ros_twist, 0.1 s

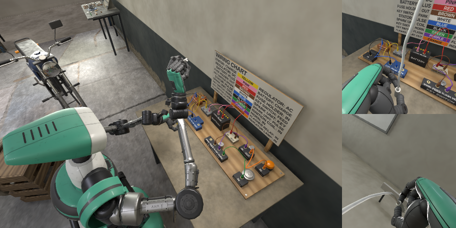R 576 -59 627, 87 17 47, -49 41 77, 1, tips 18 35 106, 19 56 107, 6 45 62, -10 43 56, -22 42 51. L 542 -26 195, 32 -54 -78, -82 -57 6, 6, tips 18 -31 106, 18 -60 108, 6 -45 62, -10 -43 56, -22 -42 51. Base. Camera 159 -554 984, 38 59 -72, 79 -61 -8

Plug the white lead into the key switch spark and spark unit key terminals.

right_twist: {linear: {x: 0.000, y: 0.000, z: 0.000}, angular: {x: 0.00, y: 0.00, z: 0.00}}
right_gripper: {position: 0.001}
right_thumb: {thumb_x: 0.000, thumb_y: 0.000, thumb_z: 0.000}
right_index: {index_x: 0.000, index_y: 0.000, index_z: 0.000}
right_middle: {middle_x: 0.000, middle_y: 0.000, middle_z: 0.000}
right_ring: {ring_x: 0.000, ring_y: 0.000, ring_z: 0.000}
right_little: {little_x: 0.000, little_y: 0.000, little_z: 0.000}
left_twist: {linear: {x: 0.000, y: 0.000, z: 0.000}, angular: {x: 0.00, y: 0.00, z: 0.00}}
left_gripper: {position: 0.012}
left_thumb: {thumb_x: 0.000, thumb_y: 0.000, thumb_z: 0.000}
left_index: {index_x: 0.000, index_y: 0.000, index_z: 0.000}
left_middle: {middle_x: 0.000, middle_y: 0.010, middle_z: 0.020}
left_ring: {ring_x: 0.000, ring_y: 0.000, ring_z: 0.000}
left_little: {little_x: 0.000, little_y: -0.010, little_z: -0.010}
cmd_vel: {linear: {x: 0.000, y: 0.000}, angular: {z: 0.00}}
